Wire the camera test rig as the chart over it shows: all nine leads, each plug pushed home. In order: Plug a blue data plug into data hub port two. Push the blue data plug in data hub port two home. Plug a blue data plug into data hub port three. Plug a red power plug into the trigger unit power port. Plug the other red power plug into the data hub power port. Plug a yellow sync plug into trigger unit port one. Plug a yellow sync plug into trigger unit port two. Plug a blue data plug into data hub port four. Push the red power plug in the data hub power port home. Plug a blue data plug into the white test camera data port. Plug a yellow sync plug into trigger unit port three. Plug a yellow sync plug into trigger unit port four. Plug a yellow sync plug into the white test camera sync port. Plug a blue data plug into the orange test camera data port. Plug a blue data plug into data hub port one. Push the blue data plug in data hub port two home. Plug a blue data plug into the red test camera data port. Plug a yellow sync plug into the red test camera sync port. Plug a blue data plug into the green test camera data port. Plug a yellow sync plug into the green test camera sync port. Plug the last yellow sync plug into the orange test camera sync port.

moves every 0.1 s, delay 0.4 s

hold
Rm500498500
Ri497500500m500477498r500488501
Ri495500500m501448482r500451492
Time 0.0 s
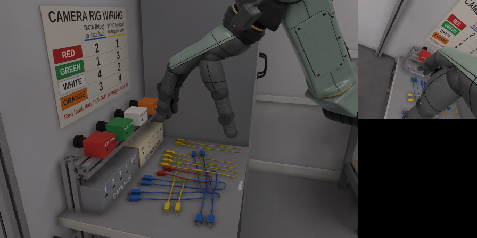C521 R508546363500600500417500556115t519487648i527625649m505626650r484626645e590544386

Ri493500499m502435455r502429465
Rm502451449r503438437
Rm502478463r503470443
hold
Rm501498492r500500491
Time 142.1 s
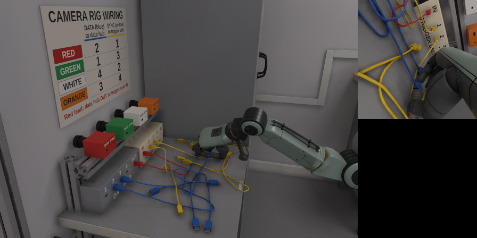C521 R529629483505585553403491524007t523539628i523578631m508552590r487549579e635614436

R500504499t501494502
hold
Rt502495502
hold
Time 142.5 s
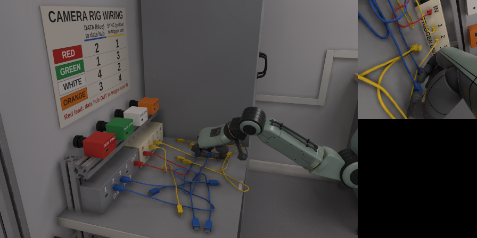C521 R528629482506585553403492524011t521535629i523578631m508552590r487549579e634614437

Rt503495502
Rt503496501i500500499
hold
Rt504496500
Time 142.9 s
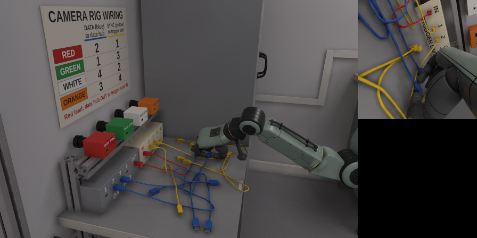C521 R528629482506585553403492524011t521534629i523577631m508552590r487549579e633614437

Rt504497500
Rt504497500i500500501
hold
Rt503496500i500501501
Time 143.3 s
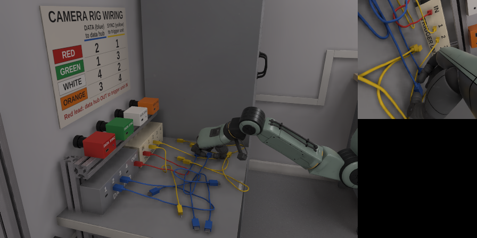C521 R528629482506585553403493524011t521534628i523577630m508552590r487549579e633614437

hold
hold
Rt502496502
Rt502495502i500500501
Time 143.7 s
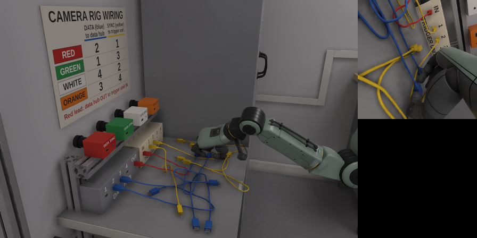C521 R528629482506585553403493523011t522534627i523577630m508552590r487549579e633614437

Rt501495502
hold
R500503501500502499500t501495502
R499502504499504499500t501494502
R499502504499504499500
Rt500495501
Rt499497501i500501500
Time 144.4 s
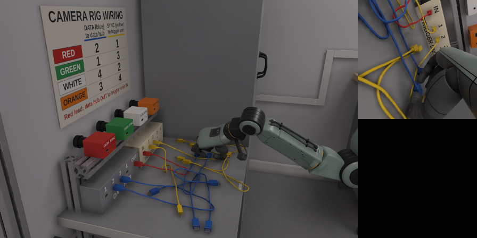C521 R528629482506585553403492524013t523533626i523577631m508552590r487549579e633614437

Rt499497501
Rt498497501
Ri500501500
Rt498497501
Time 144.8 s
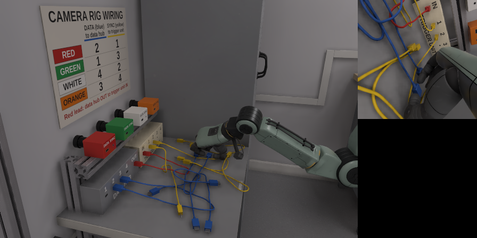C521 R528629483509585552404493528016t524529628i523577631m508552590r487549579e631613437

Rt499497500
hold
hold
hold
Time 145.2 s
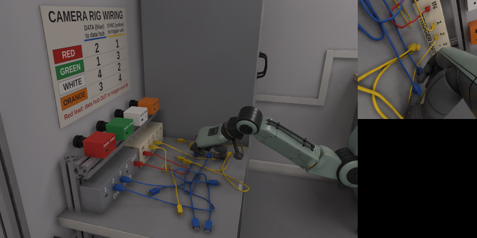C521 R528629483509585552404493528018t522528628i523577630m508552590r487549579e631613437

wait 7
Ri500500501
hold
R501503500500500500500
R501504500501500502500
R501505500502500504500
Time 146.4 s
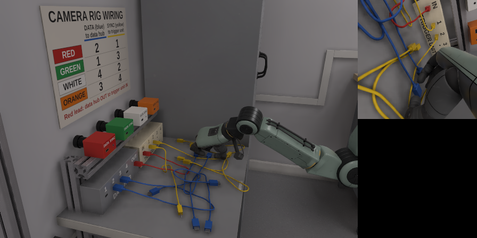C521 R528629483509585552404493528019t521526628i523578630m508552590r487549579e631613437

R501504501501500503500t501499501
R501504501
hold
hold
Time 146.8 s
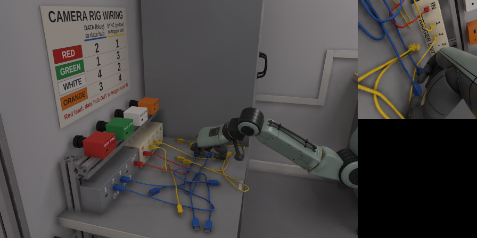C521 R528629483506585553405489528020t520526627i523578631m508552590r487549579e633614437

Rt503498502
Ri500500499
hold
hold
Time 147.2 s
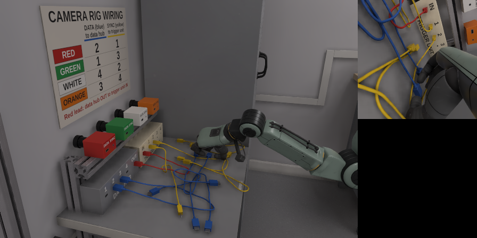C521 R528629483505585553405488528019t520527627i523578631m508552590r487549579e634614436

Rt504498501
hold
R501504501501500501500
hold
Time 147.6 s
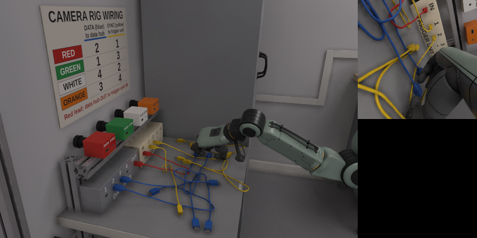C521 R528629483505585553405488528019t520527627i523578630m508552590r487549579e634614436

Rt504498502
hold
hold
hold
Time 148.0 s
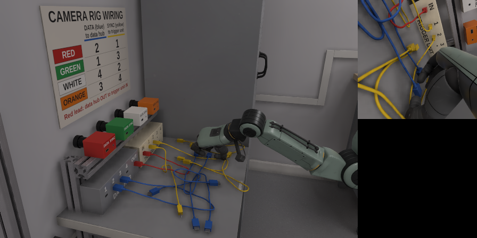C521 R528629483504585553405487528019t521526627i523578630m508552590r487549579e634614436

Rt504498501
hold
Rt505498501
hold
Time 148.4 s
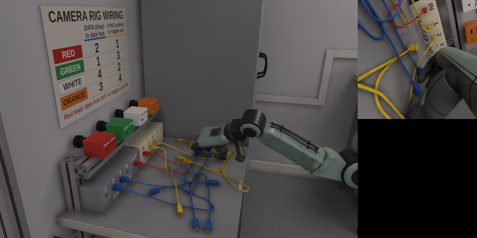C521 R528629483504585553405487528020t521526627i523578630m508552590r487549579e634614436

hold
hold
hold
hold
hold
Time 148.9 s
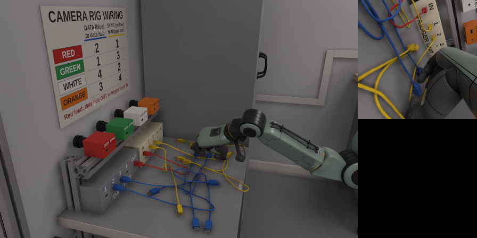C521 R528629483504585553405487528020t522526627i523578630m508552590r487549579e634614436

hold
hold
hold
hold
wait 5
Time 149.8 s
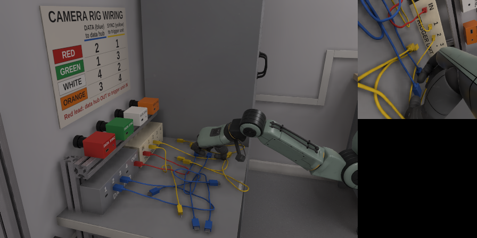C521 R528629483504585553405487528020t522526627i523578630m508552590r487549579e634614436

hold
hold
hold
hold
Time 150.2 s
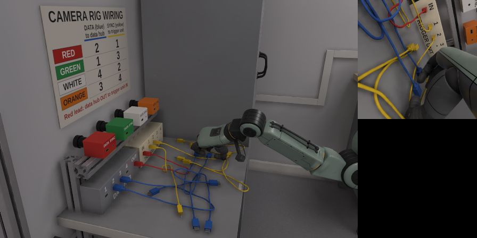C521 R528629483504585553405487528020t522526627i523578630m508552590r487549579e634614436

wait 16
R500506500500500497500t502496502i500498500
R500506500499500495500t501502502i501495500
R500505500499500497500
Rt501503501i501496500
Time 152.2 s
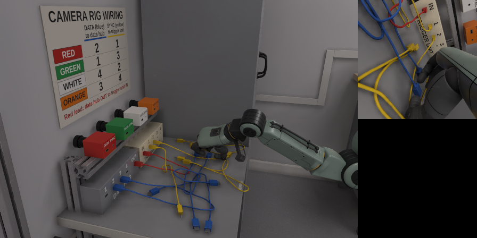C521 R528629483504585553405487528020t522526627i523578630m508552590r487549579e634614436

R502506500500500499500t501505500i501495500
R501506500t500505500
Rt500505500i500496500
Rt500505500i500496500
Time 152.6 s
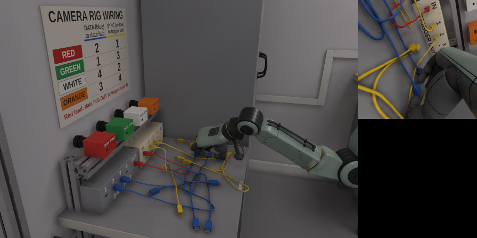C521 R528629483508585552404492528018t522527628i524575630m508552590r487549579e632613437

Rt500505500i500496501
Rt500505500i500496501
Rt501502499i500499500
Rt501507497i501495497m500500497r500500498
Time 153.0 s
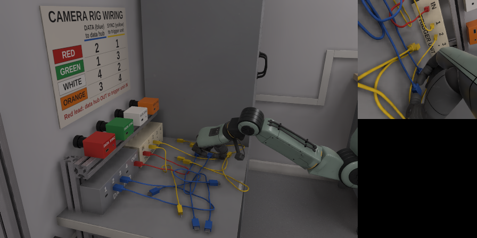C521 R528629483507585552404491528010t522532629i524571630m508552590r487549579e633614437

Rt502511496i502491495m500499496r500500496
Rt502512495i502490495
Rm500500496r500500496
Rm500500496r500500497
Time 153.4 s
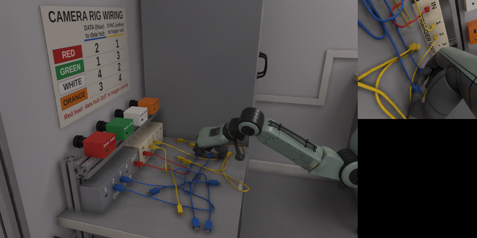C521 R528629483507585552404491528005t521536629i524568631m508552590r487549579e633614437

R501504500t502512495m500500496r500500497
R502504500i502489495m500500496r500501497
hold
Rm500500496r500501497
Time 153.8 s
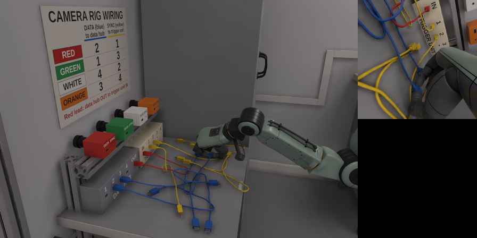C521 R528629483507585552404491528004t521537629i525568631m508552585r487549575e633614437

hold
Rm500501497r500501497
hold
hold
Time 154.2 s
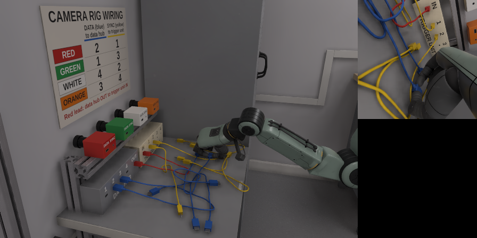C521 R528629483507585552404491528004t521537629i524568631m508552580r487550571e633614437

R501497500m500501499r500501499
R500491500
R497484500500498500500t502510496i502490495
R493479500500496500500t501507497i501493496
R484477500500492499500t501506498i501494497
